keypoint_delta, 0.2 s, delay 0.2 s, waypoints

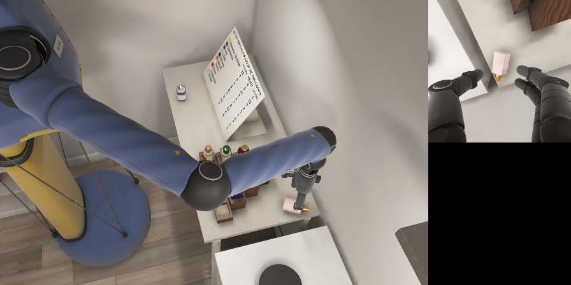R 319 1332 655, -1 100 0, 19 0 98, 67, tips 0 -46 177, 15 44 178, -15 44 178. Base. Camera 1456, 1 83 55, 100 -1 0

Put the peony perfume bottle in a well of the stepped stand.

R505547501497501496502501505t500500500i500500500m500501500
